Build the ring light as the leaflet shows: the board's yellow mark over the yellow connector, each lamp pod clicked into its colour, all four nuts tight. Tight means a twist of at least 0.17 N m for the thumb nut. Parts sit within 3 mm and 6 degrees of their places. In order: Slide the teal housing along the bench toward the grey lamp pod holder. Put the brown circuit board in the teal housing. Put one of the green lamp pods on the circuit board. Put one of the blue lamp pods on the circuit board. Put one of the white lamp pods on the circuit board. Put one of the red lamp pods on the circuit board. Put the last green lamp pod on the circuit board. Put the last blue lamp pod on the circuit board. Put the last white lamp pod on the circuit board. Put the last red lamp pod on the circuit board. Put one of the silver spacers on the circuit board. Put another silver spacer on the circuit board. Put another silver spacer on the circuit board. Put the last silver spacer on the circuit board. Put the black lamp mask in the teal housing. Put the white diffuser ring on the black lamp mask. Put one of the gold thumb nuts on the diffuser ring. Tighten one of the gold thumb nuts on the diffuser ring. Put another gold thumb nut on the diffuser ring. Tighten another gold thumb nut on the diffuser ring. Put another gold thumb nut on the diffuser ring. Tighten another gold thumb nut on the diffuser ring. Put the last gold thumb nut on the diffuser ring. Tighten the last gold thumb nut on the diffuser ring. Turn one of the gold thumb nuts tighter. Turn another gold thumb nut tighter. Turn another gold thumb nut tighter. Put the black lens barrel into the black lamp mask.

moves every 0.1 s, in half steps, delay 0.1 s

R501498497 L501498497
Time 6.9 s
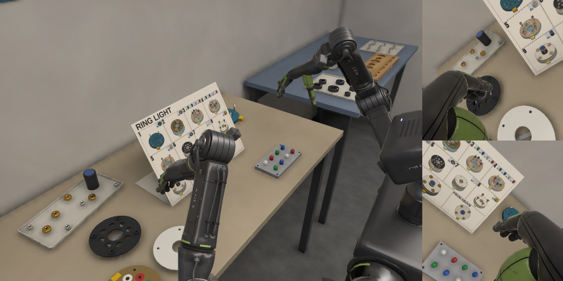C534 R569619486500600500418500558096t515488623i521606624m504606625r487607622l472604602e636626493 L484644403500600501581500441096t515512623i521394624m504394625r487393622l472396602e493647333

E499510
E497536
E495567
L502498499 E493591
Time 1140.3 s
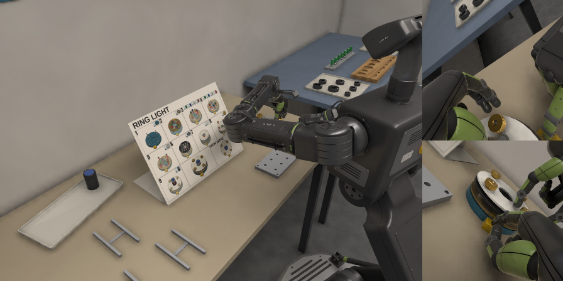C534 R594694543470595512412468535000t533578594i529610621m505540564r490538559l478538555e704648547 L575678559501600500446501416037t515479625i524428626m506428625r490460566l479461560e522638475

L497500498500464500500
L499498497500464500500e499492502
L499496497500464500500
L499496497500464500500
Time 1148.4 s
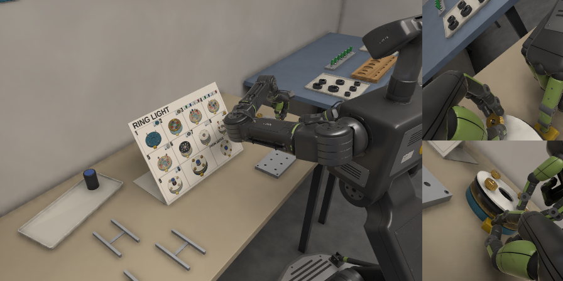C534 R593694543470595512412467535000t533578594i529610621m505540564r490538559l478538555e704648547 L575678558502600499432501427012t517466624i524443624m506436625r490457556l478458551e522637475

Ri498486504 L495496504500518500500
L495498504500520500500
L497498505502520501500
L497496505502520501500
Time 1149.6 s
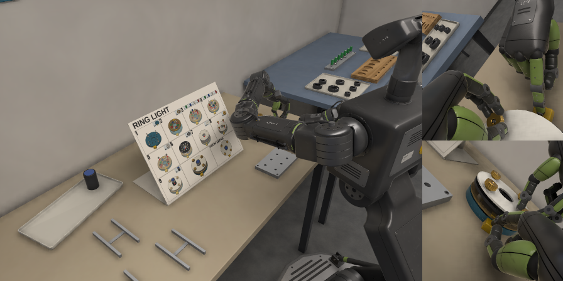C534 R593693542470594513412467535000t533578594i528609622m505540564r490538559l478538555e704648547 L574678557501600499409501458011t519466623i525443624m506437625r490457556l478458551e528638480

Ri500488503 L499498504500508500500
L499498504501508498500
R504514498 L498498506503508499500t491465481
L497498505502508501500
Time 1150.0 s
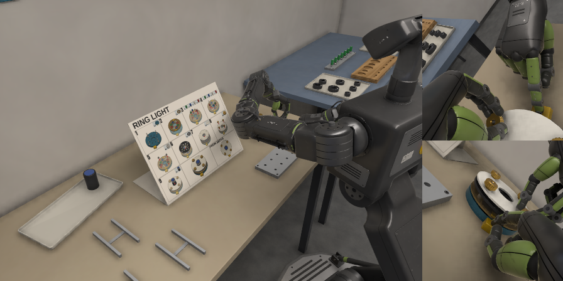C534 R593694543470595513412467535000t533578594i529610622m505540564r490538559l478538555e704648547 L575678557502600499407501463011t519466623i524444624m507437625r490457556l478458551e529638481

R501514498 L496496507502506501500
L497496508500506500500
L497498508500506500500
L497498508503506499500
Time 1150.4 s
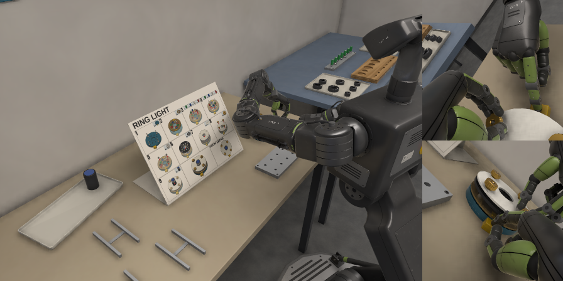C534 R593694542470595513412467535000t533578594i529610621m505540564r490538559l478538555e704648547 L575678557501600498405501468010t519465623i524444624m507437625r490457556l478458551e530638482

L496496507503508499500
L496496507502512501500
L497496508502514501500e513486516
L497496508502512501500
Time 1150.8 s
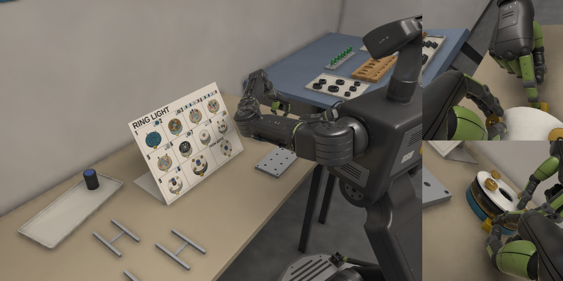C534 R593694543470595513412467535000t533578594i529610621m505540564r490538559l478538555e704648547 L574678557501600499403501474010t519465623i524444624m507437625r490457556l478458551e532638483

L497496508502510501500
L496496509502508501500
L496496509503506499500
L497496508503506499500t490467482m498523488
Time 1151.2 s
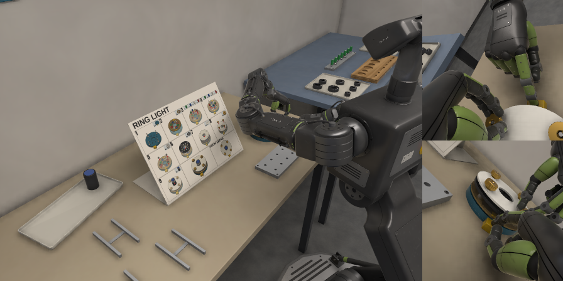C534 R593694543470595513412467535000t533578594i529610621m505540564r490538559l478538555e704648547 L574678557501600499402501481009t520464623i524444624m507437625r490457556l478458551e533636485

L497496508502506501500
L496496509502508501500
L497494512502506501500i500503499
L498494511502506501500
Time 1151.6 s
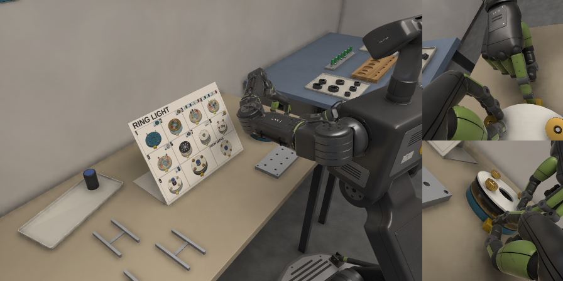C534 R593694543470595513412468536000t533578594i528610621m505540564r490538559l478538555e704648547 L574678557501600499401501486005t518463622i523449623m511437625r490457556l478458551e534636486

Ri501487503 L498494511503506499500
Ri502487503 L498494511503506499500
R502516497 L498494511502506501500t491469483i499501499m493524487
Ri502487504
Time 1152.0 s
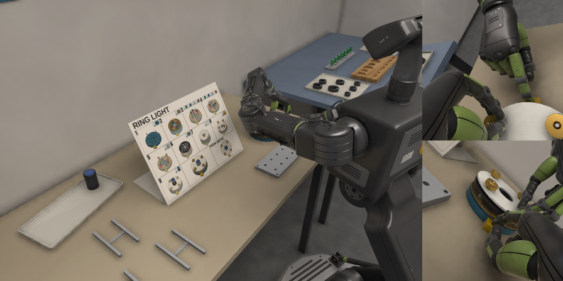C534 R593694543470595513412468536000t533578594i528610621m505540564r490538559l478538555e704648547 L574678557501600498400501490005t518462622i523449623m511437625r490457556l478458551e536636487

hold
Lt502468483i498511495m496520491
hold
L499500502500500500500
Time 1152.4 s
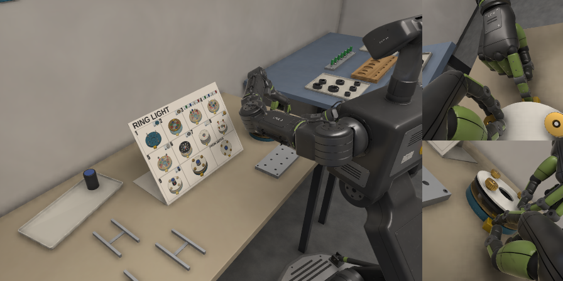C534 R594694543470595513413467536000t533578594i528610621m505540564r490538559l478538555e704648547 L574678557501600498400500492002t520460622i523450622m508436625r490457556l478458551e536635487

R502514494i502486504 Lt499469483i496511495m497524489
Lt500469483
Li496515493
Lt500472484i498517492m496520490
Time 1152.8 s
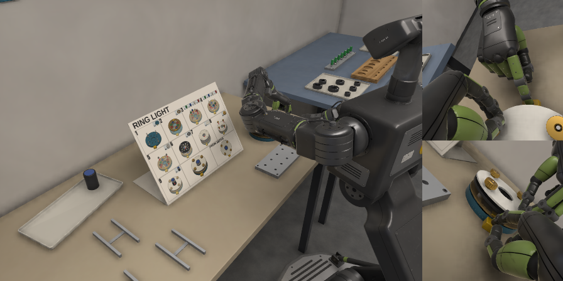C534 R594694543470595513413467536000t533578594i529611621m505540564r490538559l478538555e704648547 L575678556501600498400501492000t521455621i521446624m509441624r490457556l478458551e536636487

Ri501485505 L497500498500500500500
Lt500472484m497521490
L492498502i493517492
L489498502t503481489i493517493
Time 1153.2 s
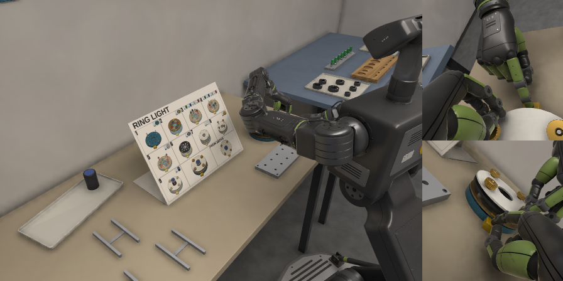C534 R594694543470595513413467536000t533578594i530611621m505540564r490538559l478538555e704649547 L576679556501600497400501493000t516440614i525452622m504445624r490457556l478458551e536636487

Ri500486504 Lt503491494i495509496m501517490
R500514493 Lt503494496i496507497m500518490
Ri500486504 Lt503495497i496507497m501517491r500499500
Ri500485504 Lt501509505i498497501m500507496r500500503l501501502
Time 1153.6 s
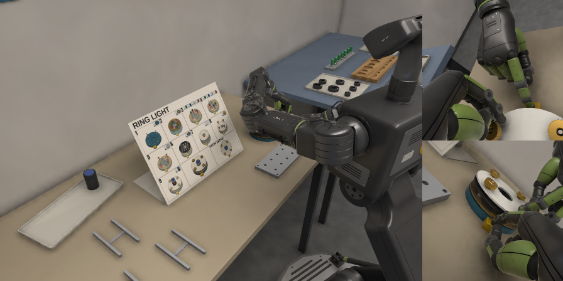C534 R594694543470594513413467536000t533578594i529611621m505540564r490538559l478538555e704649547 L576679556501600497400501493000t517435612i524456621m506445624r490457556l478458551e536636487

Lt499530511i500483503m500491500r500501504l501502505
Lt500537512i502479503m501484501r500501506l501503506
Ri500485504 Lm501482501r500501504l501501506
Lt501536510i502481503m501489500l500501504
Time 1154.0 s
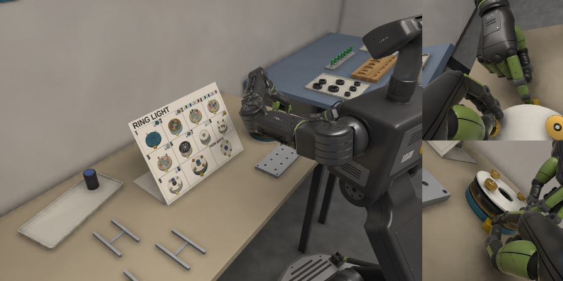C534 R593694543470594513413467536000t533578594i529609622m505540564r490538559l478538555e704649547 L575678556501600498400501493000t515447616i524442624m505434625r490458561l479461556e536636487

Lt500536508i499490501m501496500r500500502
R500514493 Lt499539507m501500500r500500502
Lt499542506r500500502l500500501
Lt499536503m500501500r500500502
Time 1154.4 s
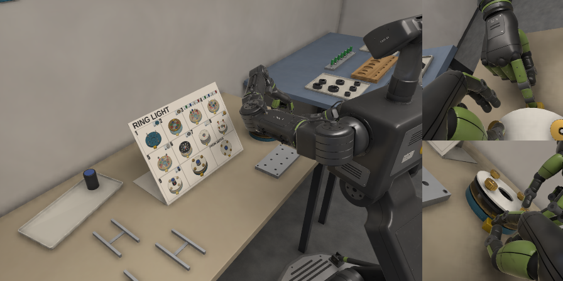C534 R593694543470595513413467536000t533578594i528610621m505540564r490538559l478538555e704649547 L576676557501600498400501493025t516467621i523428626m506427625r490459564l479461559e536635487

Lt499523502
Lt499493501r500501501
Lt500483500
Ri501487504 Lt500484500
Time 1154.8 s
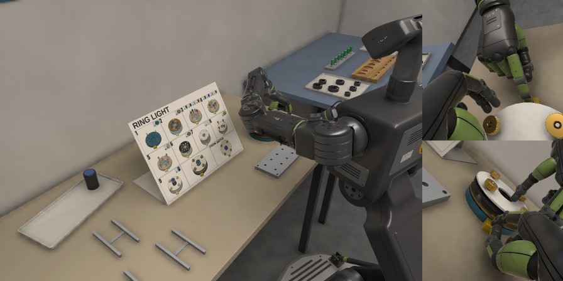C534 R593694543470594513413467536000t533578594i528609622m505540564r490538559l478538555e704648547 L574679556501600497400501492049t515491625i523427626m506428625r490459566l479461560e536636487

R503514492
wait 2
Ri501487503
hold
L501498498503498499500
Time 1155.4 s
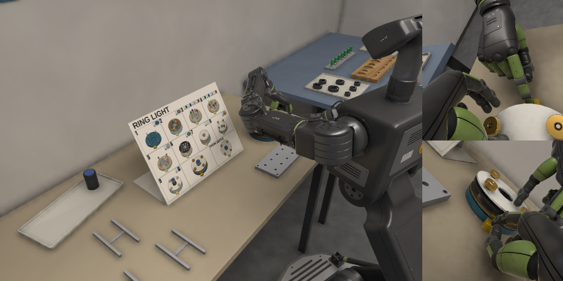C534 R593694543470594513413467536000t533578594i529610622m505540564r490538559l478538555e704648547 L575679556501600497400501492037t515479625i523427626m506428625r490460566l479461560e536636487

hold
hold
L496496502502496501500
L495496508502492501500
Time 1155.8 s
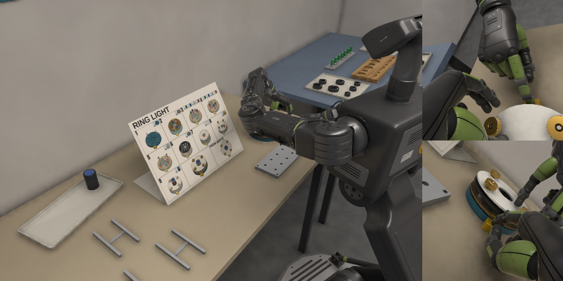C534 R593694543470595513413467536000t533578594i529610621m505540564r490538559l478538555e704648547 L575679557501600499400501491037t515479625i523427626m506428625r490460566l479461560e536636487

Ri501487504 L496496507500486500500
L496496502501480498500
L498498499501472498500
L498498499500468500500
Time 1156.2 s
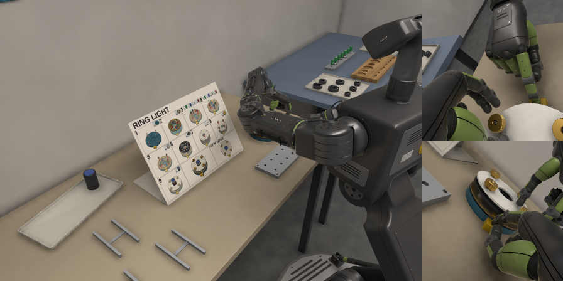C534 R593694543470595513413467536000t533578594i529610621m505540564r490538559l478538555e704648547 L574678558501600499402501481037t515479625i523427626m506428625r490460566l479461560e534636485

L497498501500466500500
L497498501500464500500
L498498499502464501500
L498498499503466499500e477496480
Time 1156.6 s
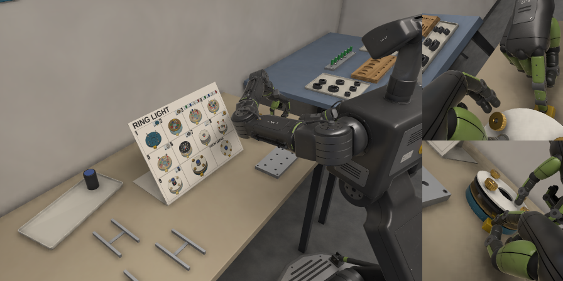C534 R593694543470595513413467536000t533578594i529610621m505540564r490538559l478538555e704648547 L574678559501600499410501456037t515479625i523427626m506428625r490460566l479461560e529638481

L497498501501466498500
L497496501500464500500
L498498499500464500500
L500498500500466500500
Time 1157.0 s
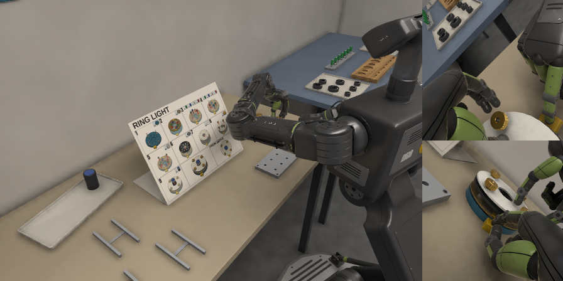C534 R593694543470595513412467536000t533578594i529610621m505540564r490538559l478538555e704648547 L574678560501600500425501434037t515479625i523427626m506428625r490460566l479461560e524637477

L497498501500464500500
L497496501502464501500
Ri501486505 L498498499502466501500
L498498499501466498500
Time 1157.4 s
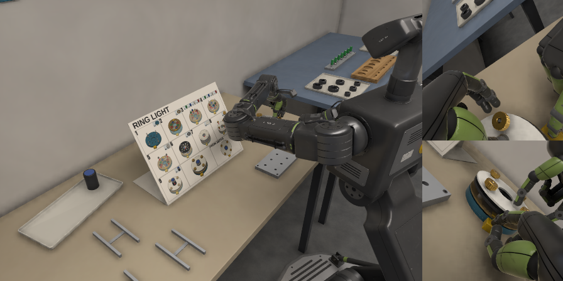C534 R593694543470595513413467536000t533578594i529610621m505540564r490538559l478538555e704648547 L574678561500600501446501416037t515479625i523427626m506428625r490460566l479461560e522636475

L497498501501470498500e497490501
Ri501486504 L498498499500476500500
L498498499500484500500
R502512494 L498498499500490500500
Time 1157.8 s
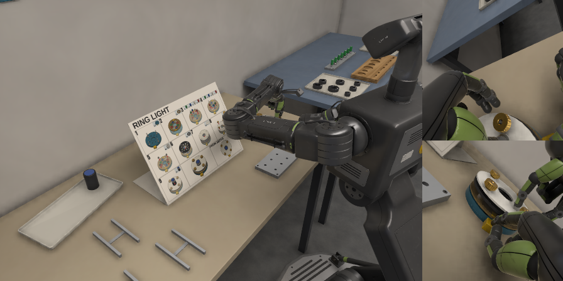C534 R594694543470594513413467536000t533578594i529610622m505540564r490538559l478538555e704648547 L574678561501600501466501406037t515479625i523427626m506428625r490460566l479461560e521635475

hold
hold
R503514492i500487503
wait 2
Ri501488503 L501498496
L502496494
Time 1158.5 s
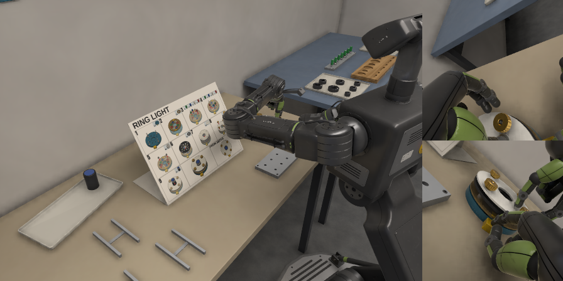C534 R593694543470595513412467536000t533578594i529610621m505540564r490538559l478538555e704648547 L573678561501600501470501405037t515479625i523427626m506428625r490460566l479461560e521634475

hold
hold
hold
Lt500495500i500506500m500505500
Ri500487504
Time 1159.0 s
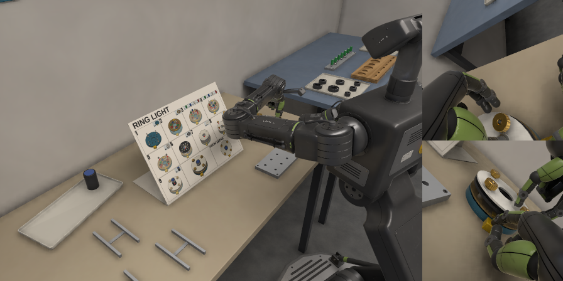C534 R594694543470595513412468536000t533578594i529610621m505540564r490538559l478538555e704648547 L574678561501600501470501405037t515479625i523428626m506428625r490460566l479461560e521634475

R502514494 Lt500495500i500506500m500505500
Lt500495500i500506500m500505500
R502512494 Lt500495500i500506500m500505500
Lt500500499i500506500m500505500
